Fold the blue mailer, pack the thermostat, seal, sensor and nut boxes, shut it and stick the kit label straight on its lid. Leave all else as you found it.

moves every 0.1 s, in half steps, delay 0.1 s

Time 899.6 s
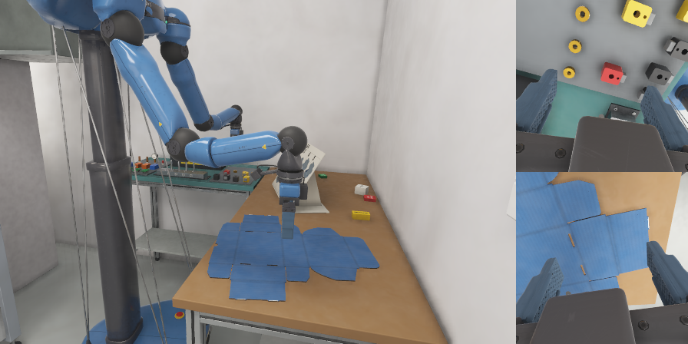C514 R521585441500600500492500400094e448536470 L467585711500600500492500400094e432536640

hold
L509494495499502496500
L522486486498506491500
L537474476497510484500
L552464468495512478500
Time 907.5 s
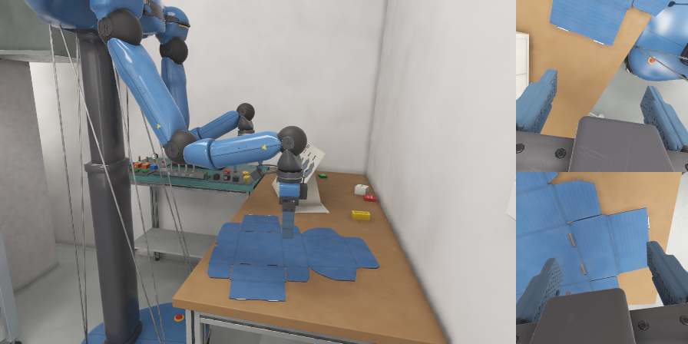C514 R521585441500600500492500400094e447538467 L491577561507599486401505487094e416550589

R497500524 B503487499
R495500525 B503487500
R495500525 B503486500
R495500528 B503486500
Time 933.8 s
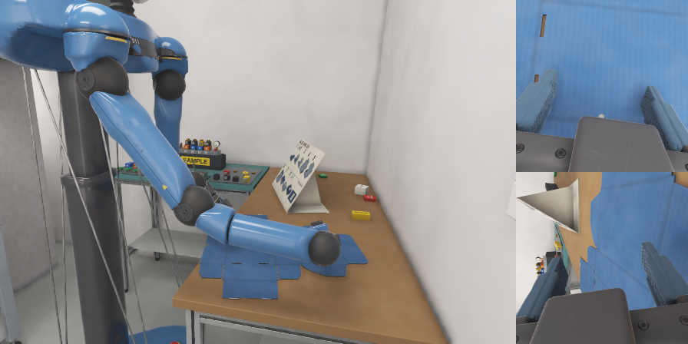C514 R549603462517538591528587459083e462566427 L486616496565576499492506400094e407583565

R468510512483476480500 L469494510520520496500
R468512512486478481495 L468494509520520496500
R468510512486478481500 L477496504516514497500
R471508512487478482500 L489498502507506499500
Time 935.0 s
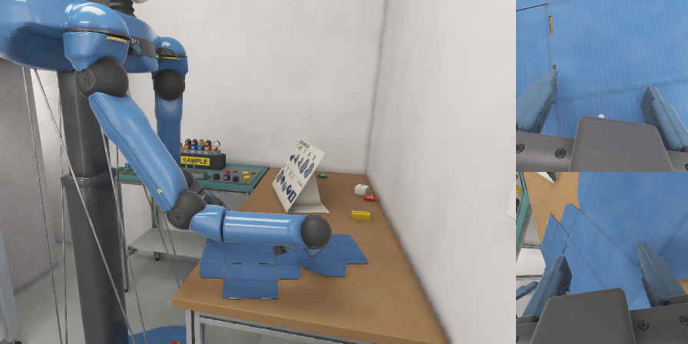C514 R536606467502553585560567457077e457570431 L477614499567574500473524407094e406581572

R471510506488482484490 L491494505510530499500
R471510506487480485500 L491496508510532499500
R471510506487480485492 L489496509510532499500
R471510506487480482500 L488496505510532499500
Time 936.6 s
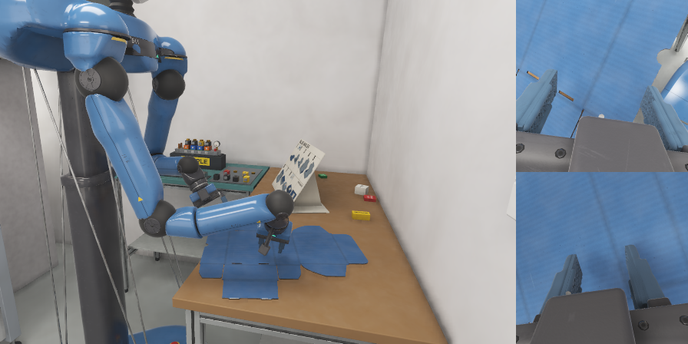C514 R512616473495583556599513489050e436580440 L468610504551578464414545475094e383571583

R473512505488482484500 L490498506510530499500
R481512503491488489500 L494518505507520499500
R490512501496494495500 L500538503504508499500
R497514500499498498500 L504552502
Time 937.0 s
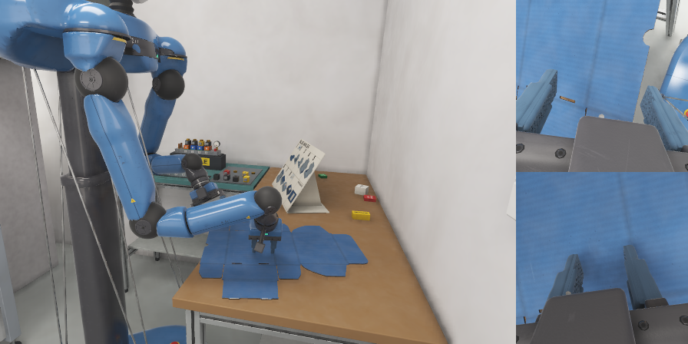C514 R507619474499588548600501501047e429582442 L466611505544580459412547497094e378570578

R500516500 L507552502
R501512502 L506542500
R502506499 L502528499
R502504499 L499514498
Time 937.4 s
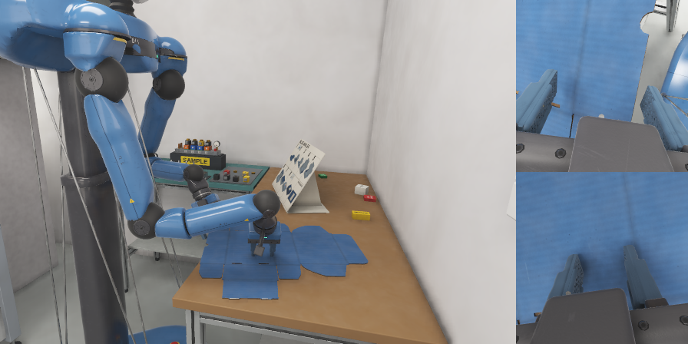C514 R507622474499588547600500502046e428582442 L468622506544580459412547498094e377571577

hold
hold
hold
hold
L511500501
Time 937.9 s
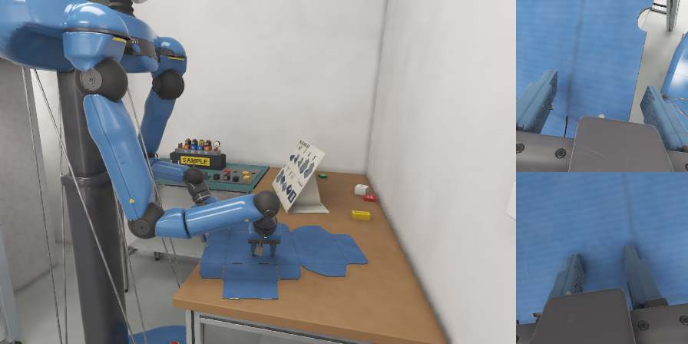C514 R507622474499588547600500502047e429582442 L467624505544580459412547498094e378571577

L520500501
L524500500
L524496500
L517486501
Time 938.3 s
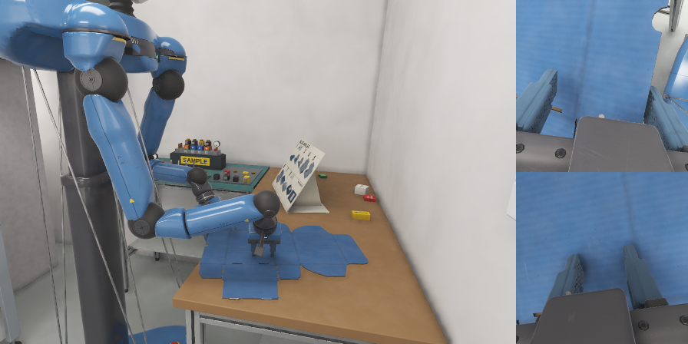C514 R507622474499588547600500502047e429582442 L471624506544580459412547498094e378572573

L510472499
L509466498498500504500
L511466498499500508500
L521464497499500511500
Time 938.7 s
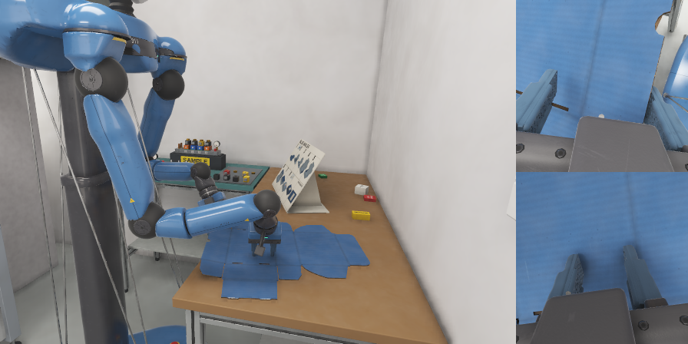C514 R507621474499588547600500502046e429582442 L473618506541581459410544498094e379574570

L527464498497500515500
L533470495497500521500
L539476496498498525500
L541482496498498528500
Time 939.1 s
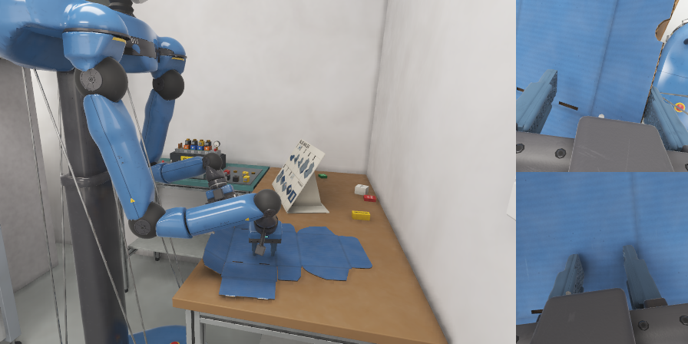C514 R507621473499588547600500502046e429582442 L478612506529586458405531499094e387579561

L543488497499498530500
L543498497499498533500
L541506499498498531500
L538506501500498521500
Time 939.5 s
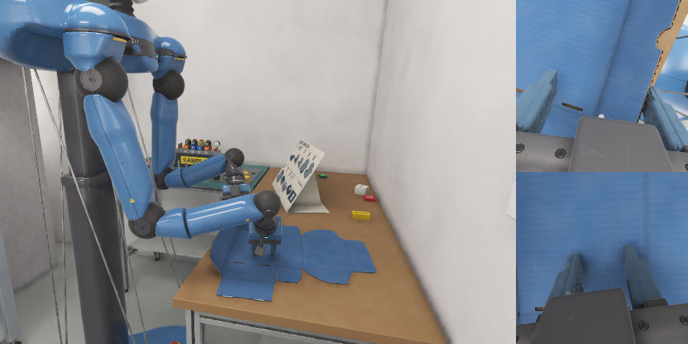C514 R507622473499588547600500502046e429582442 L486611506508590458400508499094e406584551

L531504502500498513500
L524506500
L520506499
L516506497
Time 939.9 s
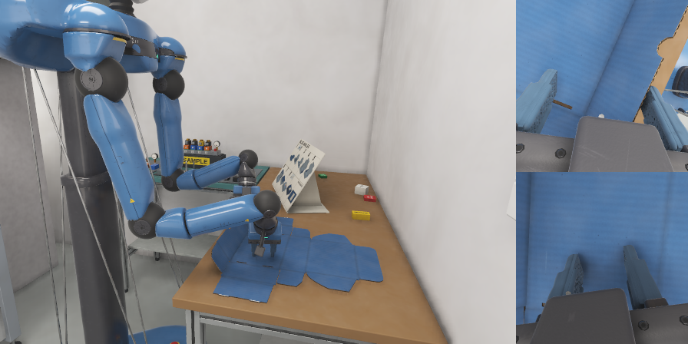C514 R507622473499588547600500502046e429582442 L492612507500591458400499499094e418585548

L513504497
L503502497
L490502498
L476500497
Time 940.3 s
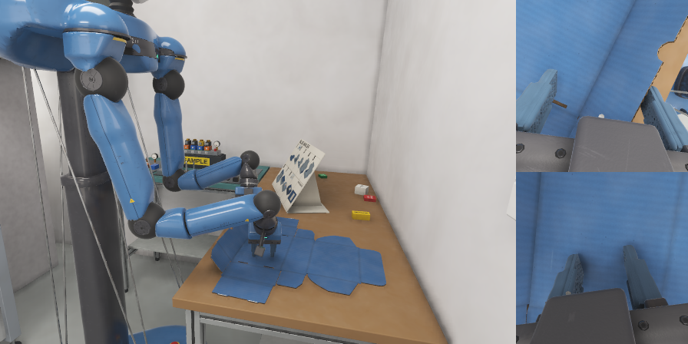C514 R507622473499588547600500502046e429582442 L493613506500591458400500499094e419585548

L468498496
L463498497
L462498499
L461498497
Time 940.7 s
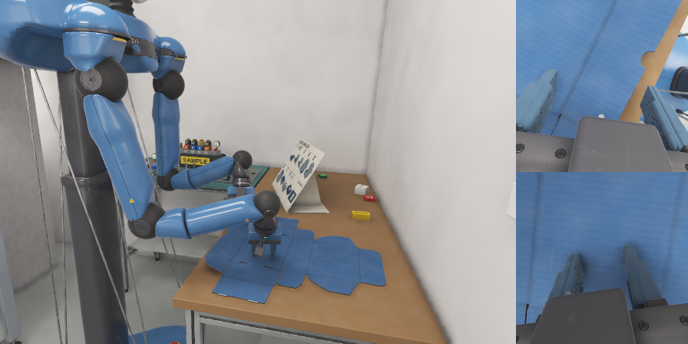C514 R507622473499588547600500502046e429582442 L486613506501591458400500498094e413585549

L461500497
L467502499
L477500501
L489498502
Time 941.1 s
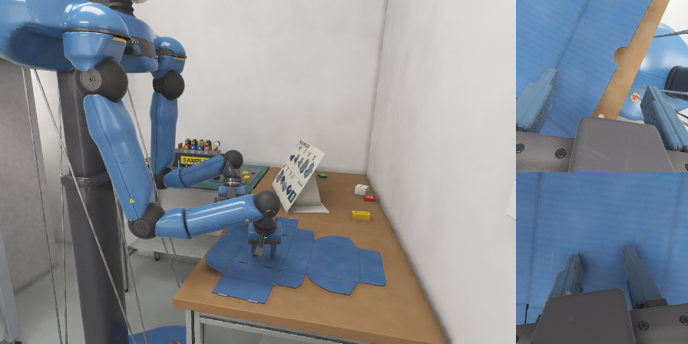C514 R507622473499588547600500502046e429582442 L478613506501591458400500498094e405584551

hold
hold
L500502500
hold
hold
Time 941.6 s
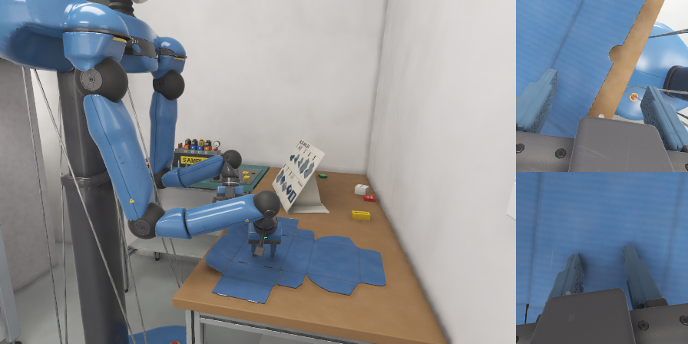C514 R507622473499588547600500502046e429582442 L477613506501591458400500498094e404584552

Re497490500 Le496488501
R498506501e494480500 Le494478502
Re494474500 Le491472502
Re494472500 L500502500e491470502
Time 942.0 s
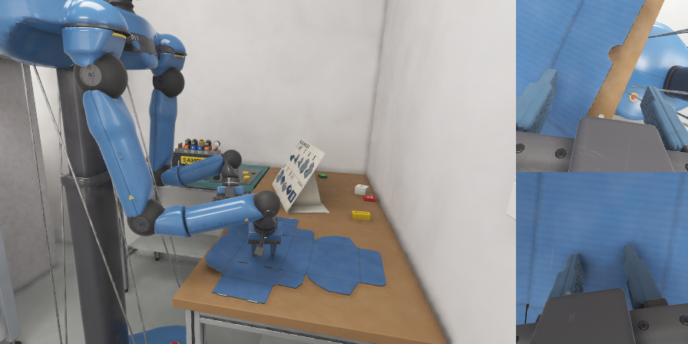C514 R507622473499588547600500502046e428580442 L477613506501591458400500498094e403581552

Re494468500 Le491466502
Re496464501 Le491462502
Re497462500 Le491460502
Re497460500 Le493460501
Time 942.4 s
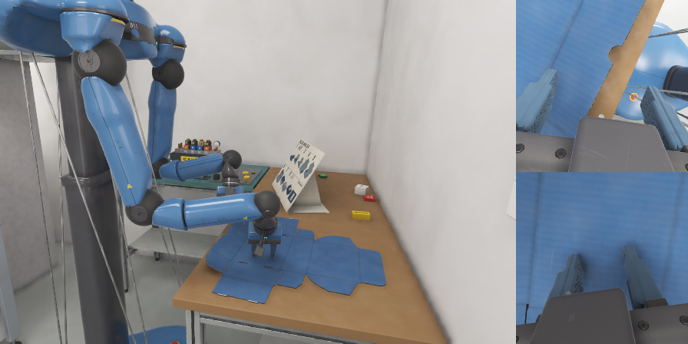C514 R507622473499588547600500502046e428573442 L477613506501591458400500498094e401574553

Re500460500 Le494458502
Re500460500 Le496458501
Re503460500 Le497460500
Re503460500 Le497460500
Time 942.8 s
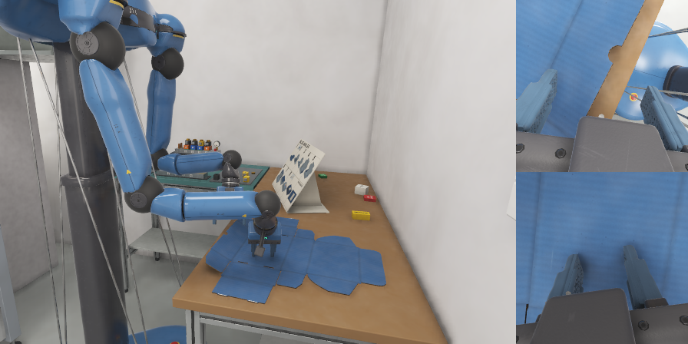C514 R507622473499588547600500502046e428564442 L477613506501591458400500498094e400565553

Re504460502 Le500460500
Re506458500 Le500460500
R498504501e506462500 Le502464499
Re506468500 Le502470499
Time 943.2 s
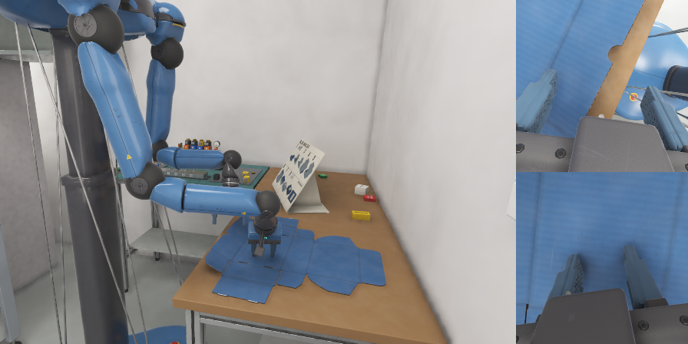C514 R507622473499588547600500502047e429555442 L477613506501591458400500498094e400556553

Re506474500 L501498502e502476499
Re506480500 Le502482499
hold
Re501492502 Le500492500
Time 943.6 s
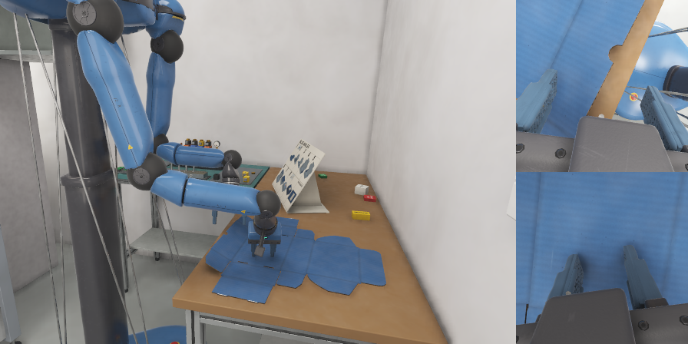C514 R507622473499588547600500502047e431549442 L477613506501591458400500498094e400550553

hold
hold
hold
hold
L497498500498502494500
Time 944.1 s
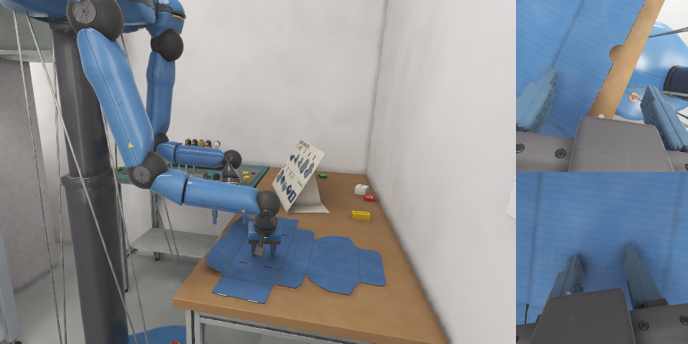C514 R507622473499588547600500502047e431548442 L477613506501591458400500498094e401549553

L496494501498504486500
L495490504499506477500
L492488507496510471500
L492488507494512468500
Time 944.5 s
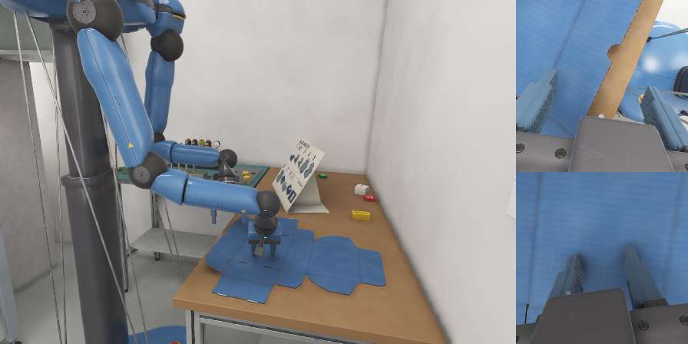C514 R507622473499588547600500502047e431548442 L476612506509590457400510501094e395548555

L491488505494510468497
L492490507497510469500
L497490508497510469486
L502494514495510470500
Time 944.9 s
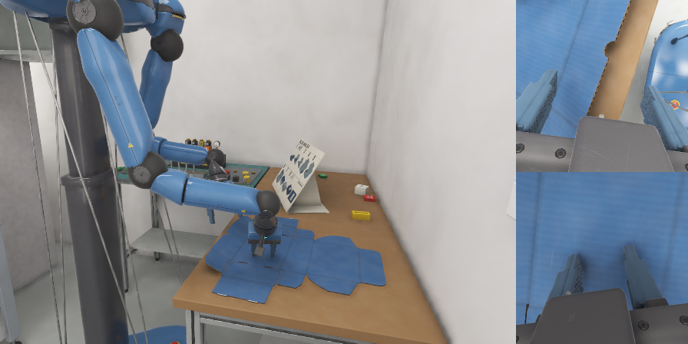C514 R507622473499588547600500502047e431548442 L475609508526584452406534508094e384544558

L506498519495510470480
L509500519495510467500
L510500521495510467489
L510498521497510469500
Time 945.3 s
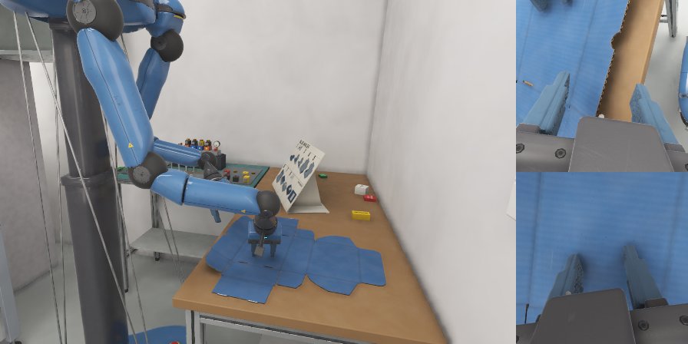C514 R507622473499588547600500502047e431548442 L476608511541574447418555514069e376541555

L511498519497510469492
L512502514498508473500
L514506504497506479500
L518514490498504489500
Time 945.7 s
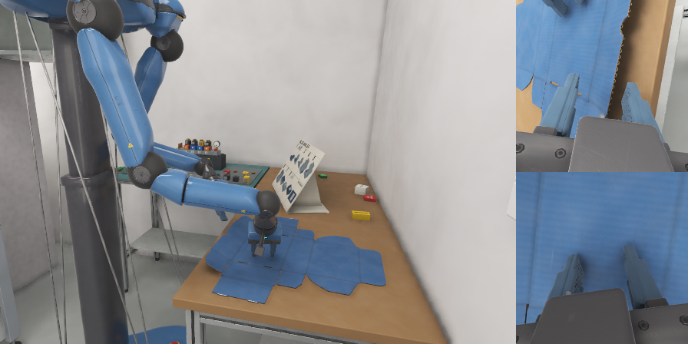C514 R507622473499588547600500502047e431548442 L478608515553562441434573517049e374540546

L523522480
L524524476
L524524476500500500503
L518518482
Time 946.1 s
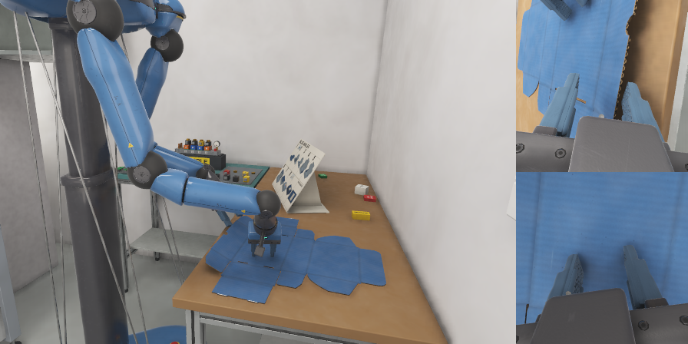C514 R507622473499588547600500502047e431548442 L483612511555558440438576518049e379543550

L514512488
L508506493500500500496
hold
L500500500
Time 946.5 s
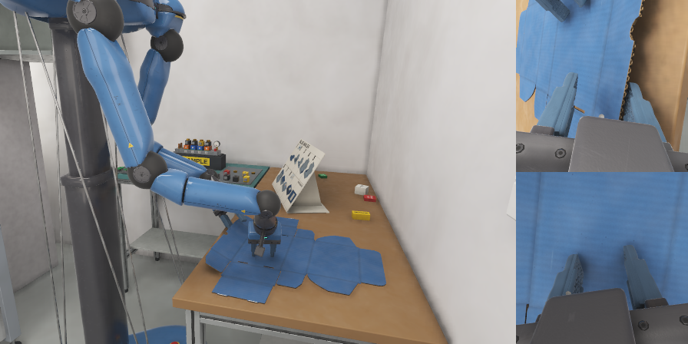C514 R507622473499588547600500502047e431548442 L486615508555558440438577517052e383544552

L500500500500500500506
L500500500
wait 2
L503502500501500502476
L504504499503500503460
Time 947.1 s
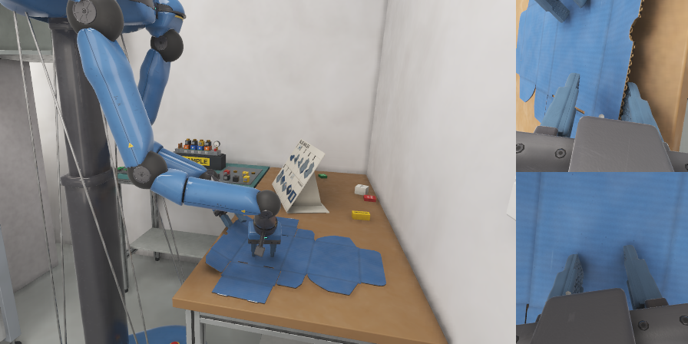C514 R507622473499588547600500502047e431548442 L486616508555558440438577517048e383544552

L506504498503500503460
L506504498500500503460
L504504499
L504502499499500498467
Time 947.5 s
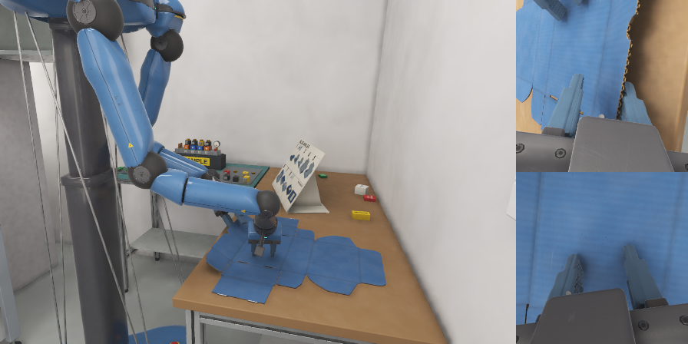C514 R507622473499588547600500502047e431548442 L487617508554560440436575518033e384545552

hold
L502498499
hold
hold
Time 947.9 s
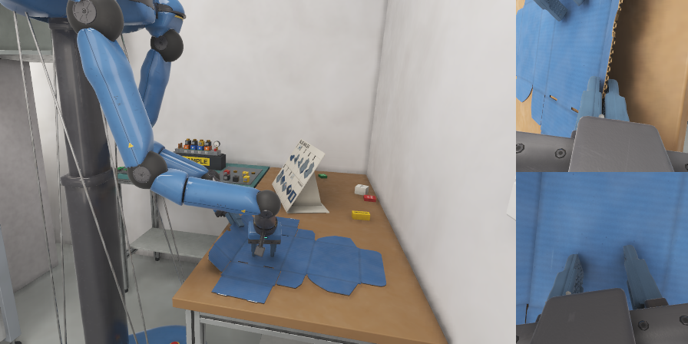C514 R507622473499588547600500502046e431548442 L487617508554559440437576518007e385545552

hold
hold
R496484493 L503498497502500509500
R496464483501502502500 L506494495504500517500
R499456474504508505500 L507492496505500524500
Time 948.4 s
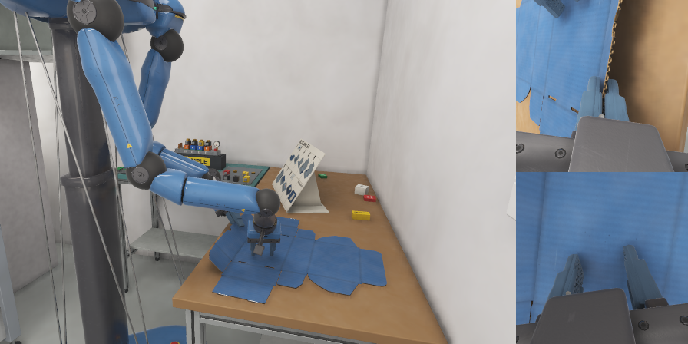C514 R506619472499588547600500502047e430548442 L487616507552562441434573519007e385545552

R499458469506516510500 L506492498508500530500
R498466464510522515500 L504492499509500535500
R496474461512524516500 L504492499510500536500
R496476461512526516500 L504494499510500536500
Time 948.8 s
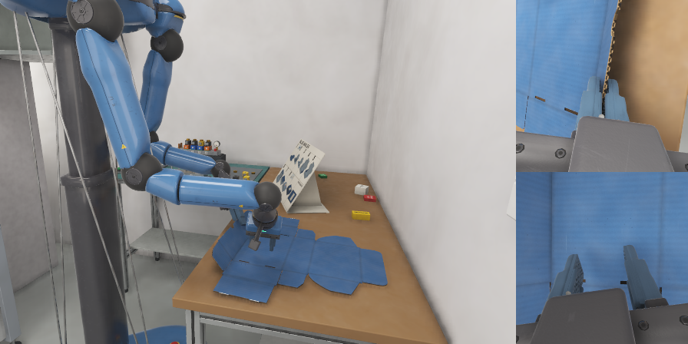C514 R506611465498585553599509489047e428549440 L489614507536576445420555523007e390547553

R497474460512526516500 L506496498509500538500
R499474462513526515500 L504496499509500538500
R500478463514526517500 L504496499509502538500
R499480462513526518500 L504498499509502538500
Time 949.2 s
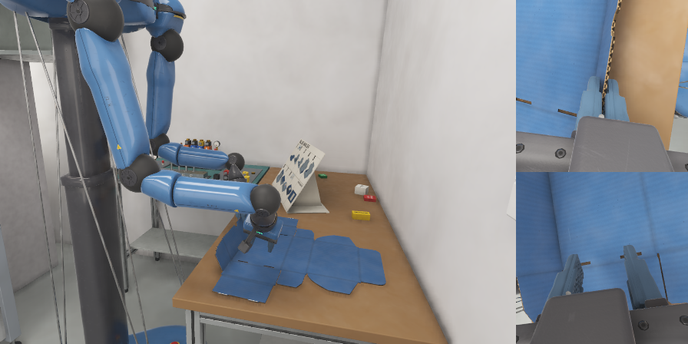C514 R505605456500579561593522471047e428549437 L490613507515586452409530527007e402550551

R499480462512524516500 L506498498509500538500
R501480462512524516500 L507500496510500536500
R501478462512526516500 L506500495510500536500
R501480465512526516500 L506500498509500538500
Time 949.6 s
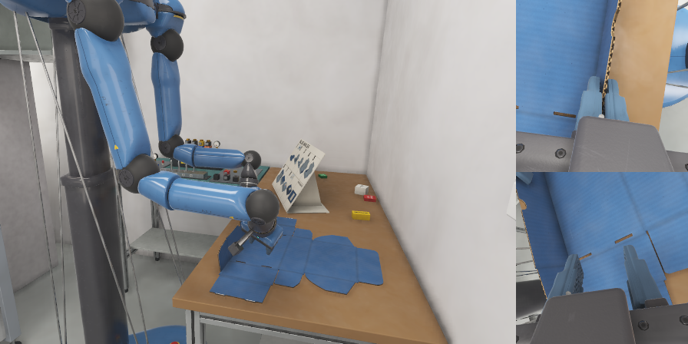C514 R505601448503573568582538456047e428548434 L491613506491591459404503528007e417551548

R503482466512526516505 L504502502510500536500
R506486471512526516500 L504504502510500536500
R510490475512526516510 L503506500510500536500
R514494477512524516500 L503508500510500536500
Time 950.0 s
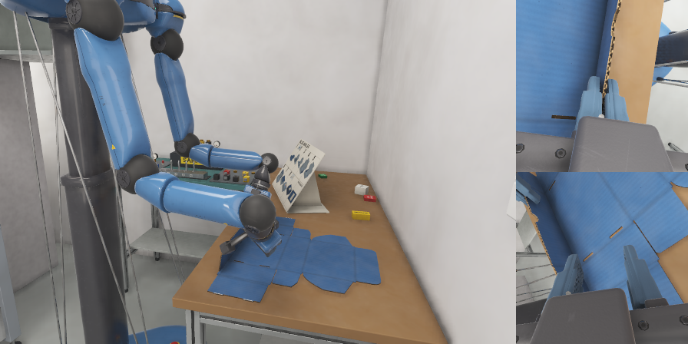C514 R506597441508568573566551445053e429548431 L493613506467588465407475527007e433549544

R514494477512524516505 L502510499510500536500
R513494475512526516500 L500510500510500533500
R512494477512526516505 L497512500508502528500
R511494480512526516500 L497510500507502523500
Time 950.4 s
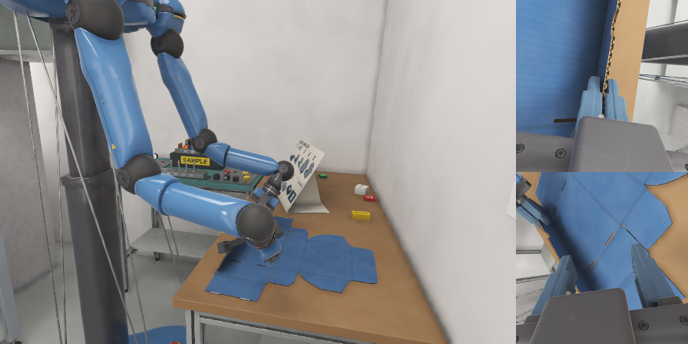C514 R509596435515562577547564439067e431547428 L494613506445578471417451524007e450544541

R513494478513526515505 L493508501506500519500
R514494477513526515500
R514492477512526516505
R512492474512526516500 L496502501498500491500
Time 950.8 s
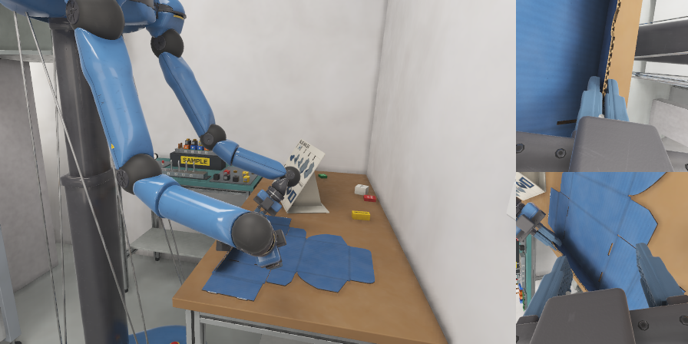C514 R512595430523557579526575439077e432546426 L493614506437573474422441523007e458540538

R511494472512526516505 L493500501494500481500
R512494474510526515500 L489500502492500472500
R513492475510526515505 L487500503490500467500
R513492475512526516500 L485500505488500465500
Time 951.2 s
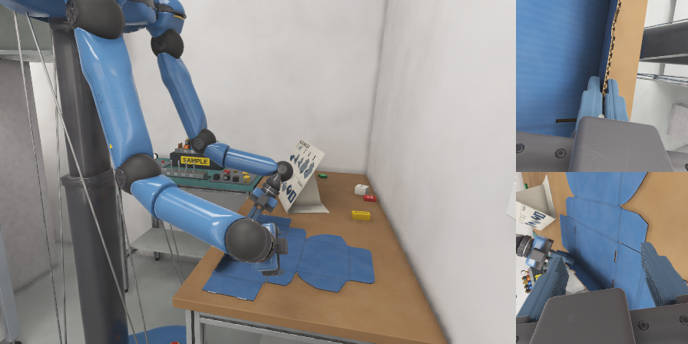C514 R515593424532553578504582443087e432546423 L492613507449581471414455525007e449545541

R513492475512526516505 L483500504488500465500
R515494474512526516500 L484500503488500465500
R515494474513524515500 L485500505490500467500
R510496478510520512500 L487502503491500471500
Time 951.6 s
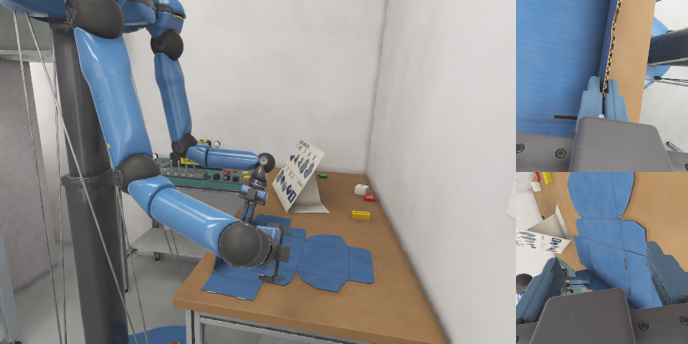C514 R518592418541551576483586452092e432545422 L489613508472589464406481528007e430550545

R507496483505514509500 L491502502492500475500
R503498492502508506500 L494502502496500483500
L497502500497500490500
L500502500498500494500
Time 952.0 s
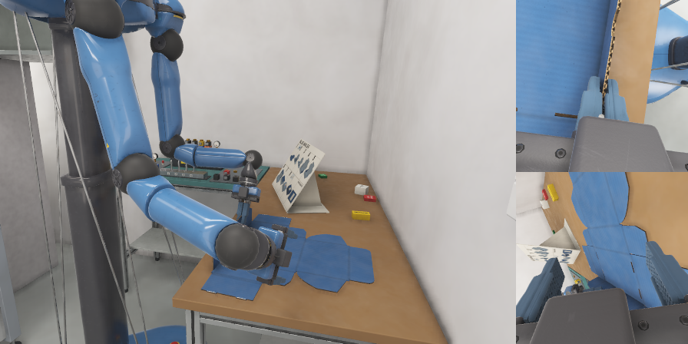C514 R519591415545550574473587458092e432545421 L487612508486591460404498528007e418551548

hold
hold
L497496500499500498500
L493490501498498494500
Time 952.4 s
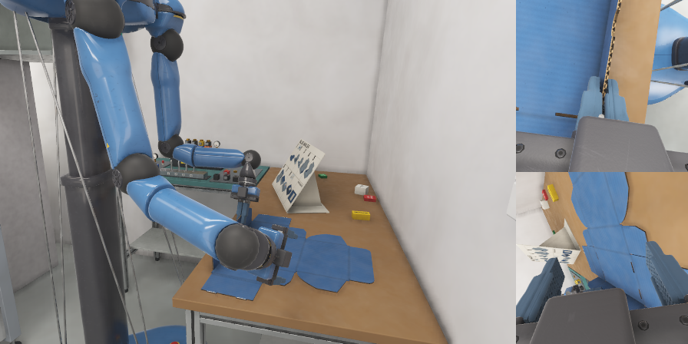C514 R519591415545550574473587458092e432545421 L487612508488591459404500528007e416551548

L489484499498498491500
L486482499498496491500
L487480500498496491500
L486482502498498491500
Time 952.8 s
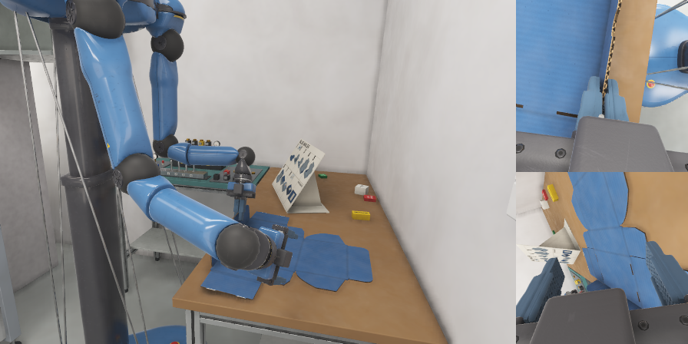C514 R519591415545550574473587458092e432545421 L485609508494590458404506526007e411551549

L484482503497496490500
L484480503497496490500
L484480503499496490500
L486480502499498490500
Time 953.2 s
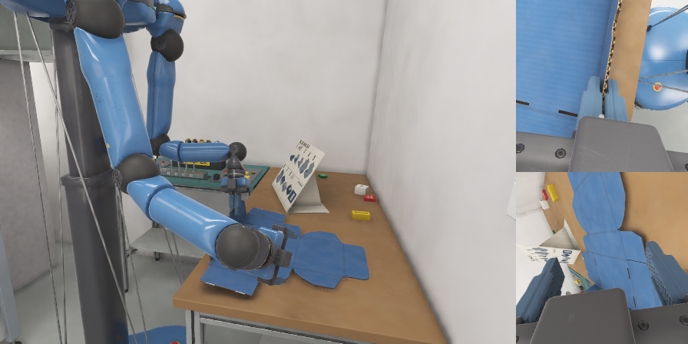C514 R519591415545550574473587458092e432545421 L481605509502590456404514523007e402550551

L484480503498498491500
L484480503497496490500
L483480502497496490500
L483480502498496491500
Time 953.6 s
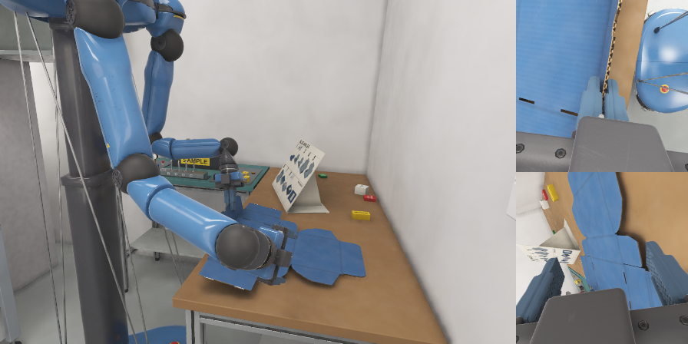C514 R519591415545550574473587458092e432545421 L478600509510589455405522520007e394548553

L483480502498496491500
L486480502497498490500
L489484502498498491500
L493488501499498496500
